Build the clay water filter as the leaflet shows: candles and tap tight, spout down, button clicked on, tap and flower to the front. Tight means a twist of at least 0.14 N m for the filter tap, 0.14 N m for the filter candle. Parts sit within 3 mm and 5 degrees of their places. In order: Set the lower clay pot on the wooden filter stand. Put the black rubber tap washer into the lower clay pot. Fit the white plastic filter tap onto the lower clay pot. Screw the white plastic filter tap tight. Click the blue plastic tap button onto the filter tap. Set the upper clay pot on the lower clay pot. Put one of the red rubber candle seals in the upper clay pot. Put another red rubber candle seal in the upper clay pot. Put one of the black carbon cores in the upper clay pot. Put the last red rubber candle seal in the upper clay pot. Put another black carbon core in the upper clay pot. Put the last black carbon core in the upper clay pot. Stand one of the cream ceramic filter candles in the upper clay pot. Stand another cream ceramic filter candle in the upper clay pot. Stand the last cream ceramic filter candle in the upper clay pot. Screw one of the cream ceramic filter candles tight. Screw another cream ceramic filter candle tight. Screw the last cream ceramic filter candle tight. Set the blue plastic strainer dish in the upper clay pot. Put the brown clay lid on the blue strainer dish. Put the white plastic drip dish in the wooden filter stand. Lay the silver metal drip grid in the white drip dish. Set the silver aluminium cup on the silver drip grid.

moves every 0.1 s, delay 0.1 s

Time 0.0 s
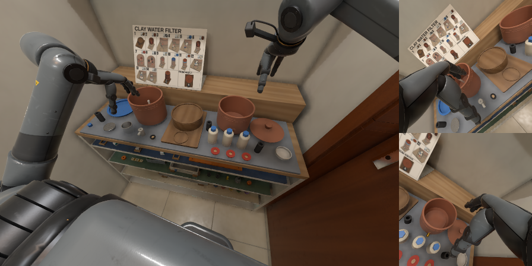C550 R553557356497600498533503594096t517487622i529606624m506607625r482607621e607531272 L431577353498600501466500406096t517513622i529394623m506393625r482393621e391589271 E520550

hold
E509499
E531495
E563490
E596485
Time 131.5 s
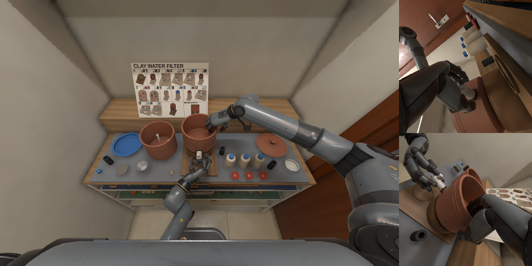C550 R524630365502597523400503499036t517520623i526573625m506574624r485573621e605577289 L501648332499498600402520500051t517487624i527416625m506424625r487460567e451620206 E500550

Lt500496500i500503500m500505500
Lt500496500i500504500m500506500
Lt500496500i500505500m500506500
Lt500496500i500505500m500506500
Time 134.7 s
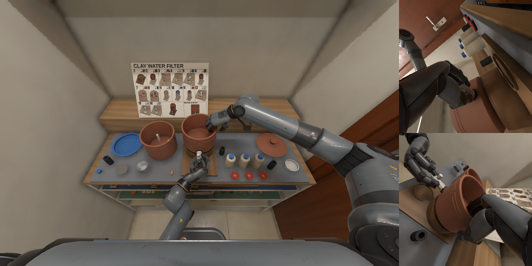C550 R524630365502597523400503499036t517520623i526573625m506574624r485573621e605577289 L501648332499498600401513500017t517471623i525438624m506437624r486457556e450620206 E500550

L500500501501500512500
L500500501501500516500
L500499501500500520500
L500499501500500522500
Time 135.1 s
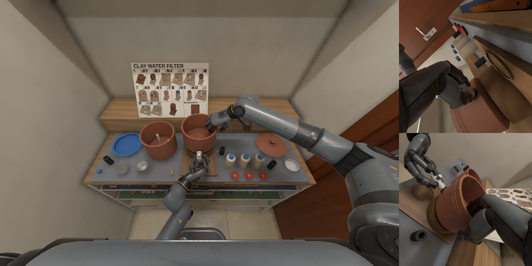C550 R524630365502597523400503499036t517520623i526573625m506574624r485573621e605577289 L501648332500498600401489500017t517471623i525438624m506437625r486457556e446620206 E500550

L500500501500500523500
L500500501500500523500
L500500501500500523500
L500499501500500523500
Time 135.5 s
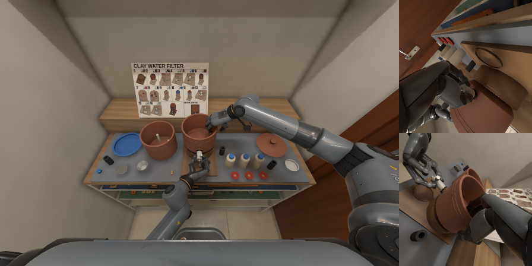C550 R524630365502597523400503499036t517520623i526573625m506574624r485573621e605577289 L500648332500498600411455499016t517471623i525439624m506437625r486457556e433621213 E500550

L500499501500500523500e467500536
L500500501500500524500t500478493i499510496m500511495e478499533
L500500500500500524500
L500500500500500523500
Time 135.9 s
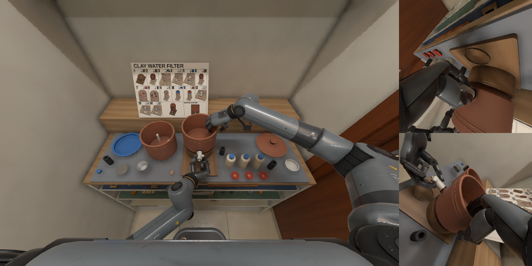C550 R524630365502597523400503499036t517520623i526573625m506574624r485573621e605577289 L500648332501498600432426499016t517471623i525438624m506437625r486457556e422621227 E500550

L500500500500500523500
L500500500499500523500
L501500500499500524500
L501500500500500524500
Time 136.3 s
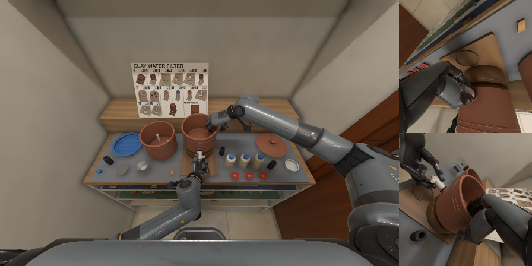C550 R524630365502597523400503499036t517520623i526573625m506574624r485573621e605577289 L499647332502499600463407500016t517471623i525439624m506437624r486457556e423621235 E500550

L501500500500500523500
L501500500500499523500
L501500500500499523500
L500500500499500524500
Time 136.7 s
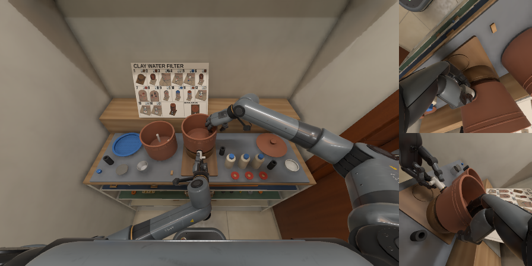C550 R524630365502597523400503499036t517520623i526573625m506574624r485573621e605577289 L499647332501500600497400500016t516471623i525439624m506437624r486457556e429623242 E500550

L500500500499500524500
L501500500500500523500
L501500500500500523500
L500500500500500523500
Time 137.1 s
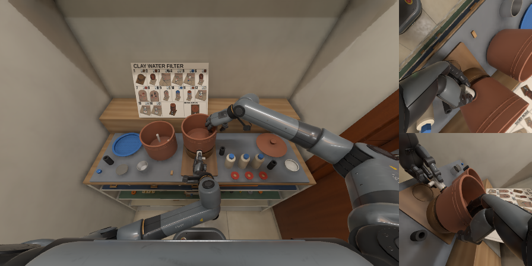C550 R524630365502597523400503499036t517520623i526573625m506574624r485573621e605577289 L499646332501501600533406500016t516471623i525439624m506437624r486457556e435623247 E500550

L500501500500500523500
L500501500500499523500
L500501500500499523500
L500501500500500523500
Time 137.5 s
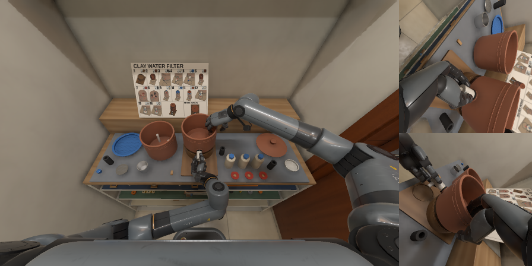C550 R524630365502597523400503499036t517520623i526573625m506574624r485573621e604577289 L499645332501501600564423500016t516471623i525439624m506437624r486457556e441623253 E500550

L500501500499500523500
L500501500499500523500
L500501500500500524500
L499501500500500523500
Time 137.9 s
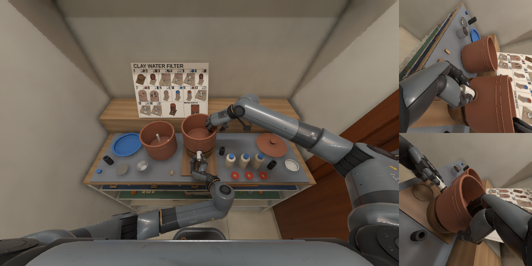C550 R524630365502597523400503499036t517520623i526573625m506574624r485573621e604577289 L500645332500502600587451501016t516471623i525439624m506437624r486457556e445622257 E500550

L499501500500500521500t503478492m500512495
L499501500500499518500
L499501500500499513500
L499501500500500509500
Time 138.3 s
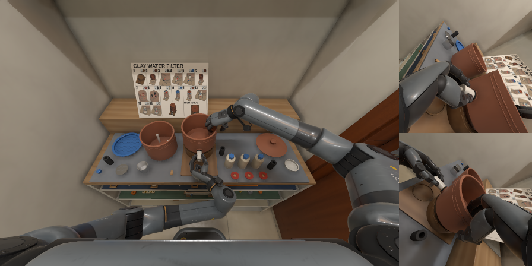C550 R523630364502597523400503499036t517520623i526573625m506574624r485573621e604577289 L500645332499502600597476501016t517471623i525439624m506437624r486457556e448621260 E500550

hold
L499501500500500501500
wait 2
Lt500489497i500504499m500506498
Lt500501500i500501500m500501500
Li500499500m500499500
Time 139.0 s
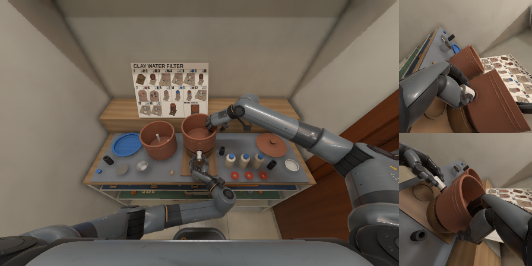C550 R524630365502597523400503499036t517520623i526573625m506574624r485573621e604577289 L500645332499502600598480501018t518472623i525439624m506437624r486457556e448621261 E500550

Lt500501500i500498500m500498500
Lt500501500i500497500m500497500
Lt500501500i500497500m500497500
Lt499507500i501491501m500491500r500501504
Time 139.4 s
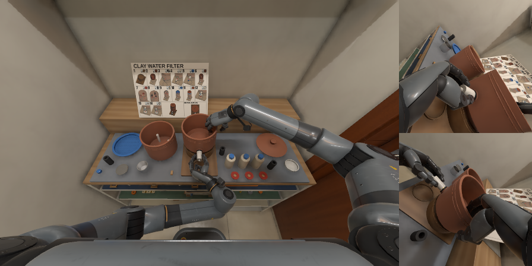C550 R524630365502597523400503499036t517520623i526573625m506574624r485573621e604577289 L500645332499502600598480501023t518475624i525436624m506434625r486457556e448621260 E500550

Lt499514500i501485501m500486500r500501505
Lt499519499i502481500m500483500r500501505
Lt500518500i502481500m500482500r500501506
Lt500513500i501485500m500486500r500501505
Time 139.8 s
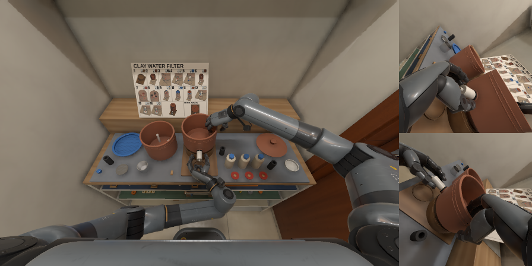C550 R524630365502597523400503499036t517520623i526573625m506574624r485573621e605577289 L500645332499502600598480501060t517492623i527416625m506416625r487459562e448621260 E500550

Lr500501504
hold
Lr500500501
L500500500500500498500
L500500500500500493500t500499500
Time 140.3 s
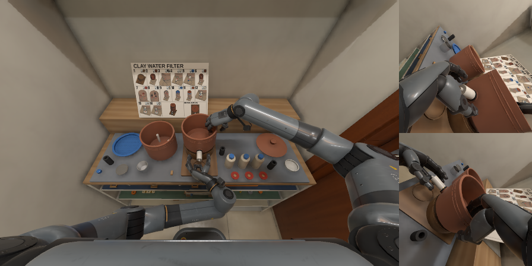C550 R524630365502597523400503499036t517520623i526573625m506574624r485573621e605577289 L500645332499502600598480501075t517500624i528408625m506408625r487460566e448621260 E500550

L499500500500500489500
L499500499500500487500
L499500499499500483500
L500501500499500477500
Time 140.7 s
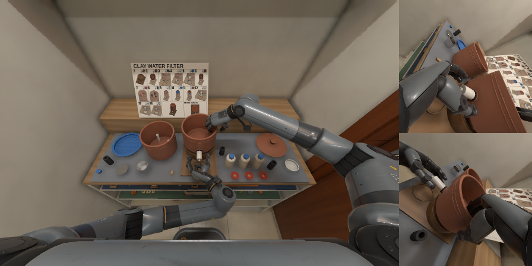C550 R524630365502597523400503499036t517520623i526573625m506574624r485573621e605577289 L500645332500502600593462501075t517499624i528408625m506408625r487460566e446622258 E500550

L500501500500500471500
L500501499500500465500
L499500500500500462500
L499500500500500462500
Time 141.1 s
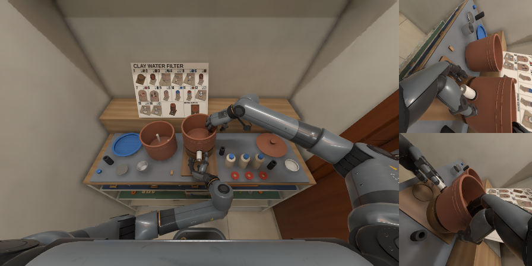C550 R524630364502597523400503499036t517520623i526573625m506574624r485573621e604577289 L499646332500502600565424501075t517499624i528408625m506408625r487460566e440623251 E500550

L499501500500500462500
L500501499500500462500
L500500499500501462500e477499478
L500500500500501462500
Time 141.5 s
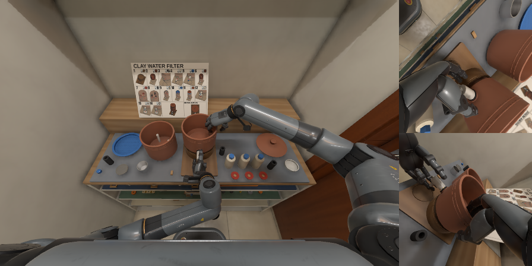C550 R524630364502597523400503499036t517520623i526573625m506574624r485573621e605577289 L499647332501501600511401501075t517499624i528408625m506408625r487460566e430623242 E500550

L500501500500500462500
L500501500500500462500
L501501500500501462500
L501501500501501462500
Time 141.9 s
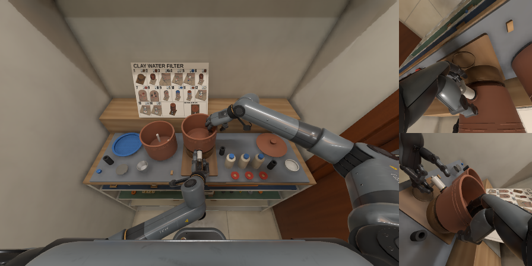C550 R524630365502597523400503499036t517520623i526573625m506574624r485573621e605577289 L500647332500500600453412500075t517499624i528408625m506408625r487460566e422621233 E500550

L501500500501500462500e506498460
L501500499500501462500e530501447
L501501499500501462500
L501503499500501462500
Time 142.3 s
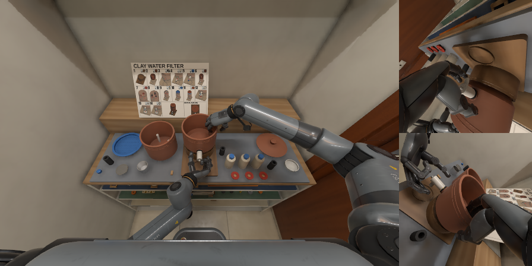C550 R524630365502597523400503499036t517520623i526573625m506574624r485573621e605577289 L501647332500499600411454500075t517499624i528408625m506408625r487460566e434621212 E500550

L500503499501500463500
L499502500501499462500
L500501500500500464500e524499500
L500500500500500468500e509502506
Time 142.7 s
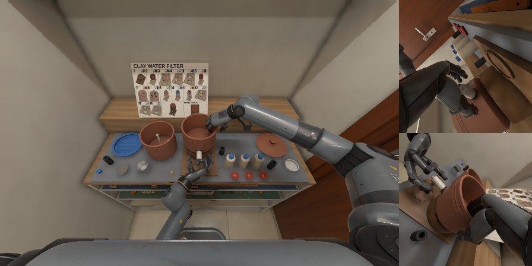C550 R523630365502597523400503499036t517520623i526573625m506574624r485573621e604577289 L501648332499498600401510499075t517499624i528408625m506408625r487460566e453619205 E500550

L500499500501500474500e501503508
L501500500500500482500e499502507
L501500500500500489500e501501504
Le502500501
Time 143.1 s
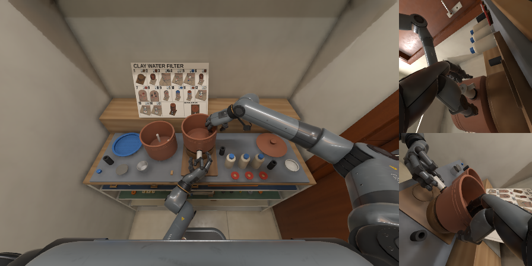C550 R524630365502597523400503499036t517520623i526573625m506574624r485573621e605577289 L502648332499498600410544500075t517499624i528408625m506408625r487460566e454620208 E500550

hold
hold
Lt500495500i500504500m500505500
hold
Lt500495500i500504500m500505500
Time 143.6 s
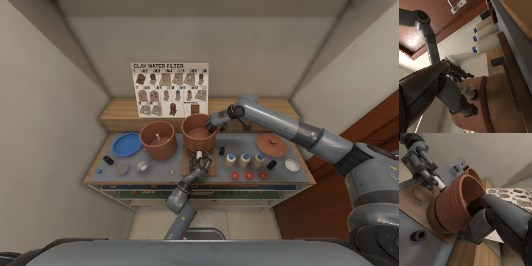C550 R524630365502597523400503499036t517520623i526573625m506574624r485573621e605577289 L502648332499498600411546500070t517497624i528410625m506410625r487460566e454620208 E500550

Lt500495500i500504500m500505500
Lt500495500i500504500m500505500
Li500504500m500505500
Lt500496500i500504500m500505500
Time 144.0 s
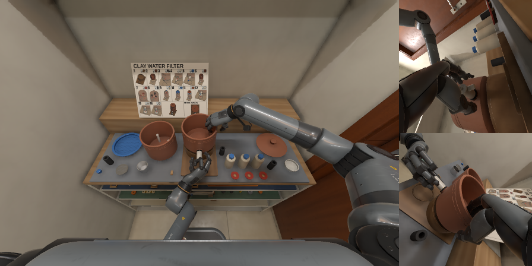C550 R524630365502597523400503499036t517520623i526573625m506574624r485573621e605577289 L502648332499498600411546500059t517491624i527415625m506416625r487460566e454620208 E500550

Lt500496500i500504500m500505500
Lt500496500i500505500m500505500
Lt500496500i500505500m500505500
Lt500496500i500505500m500505500
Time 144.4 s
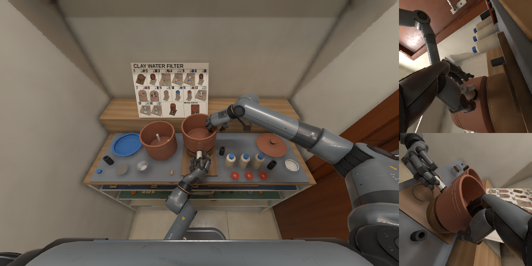C550 R524630365502597523400503499036t517520623i526573625m506574624r485573621e605577289 L502648332499498600411546500049t517487624i527420625m506422625r487460566e454620208 E500550

Lt500496500i500505500m500505500
Lt500496500i499505500m500505500
Lt500496500i499506500m500505500
Lt500496500i499506500m500505500
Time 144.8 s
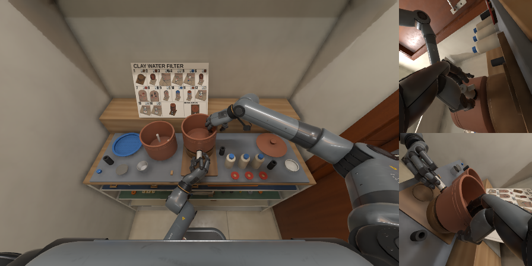C550 R524630365502597523400503499036t517520623i526573625m506574624r485573621e605577289 L502648332499498600411546500038t517482624i526426625m506428625r487460566e454620208 E500550

Lt500496500i499506500m500505500
Lt500496500i499506500m500505500
Lt499496500i499506500m500505500
Lt499496500i499506500m500505500
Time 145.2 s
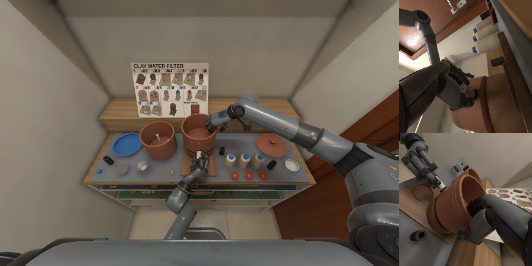C550 R524630365502597523400503499036t517520623i526573625m506574624r485573621e605577289 L502648332499498600411546500027t517477624i525433625m506434625r487460566e454620208 E500550

Lt500495500i499506500m500506500
Lt500495500i499507500m500500499
Lt500495500i500501499
Lt501492498i500506498m500505498r500500499
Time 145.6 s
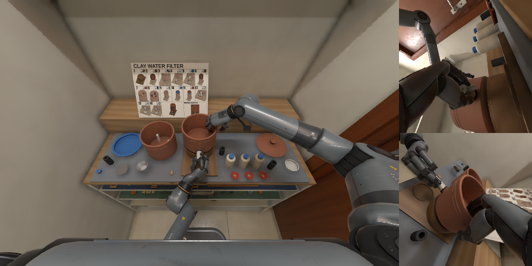C550 R523630365502597523400503499036t517520623i526573625m506574624r485573621e604577289 L502648332499498600411546500020t517474624i525438626m506437625r487460566e454620208 E500550

Lt502485496i499509497m500510497r500500497
Lt502484495i499511496m500511496
Lt502484495i499511496m500510496r500500497
Lt501485496m500509497r500500497
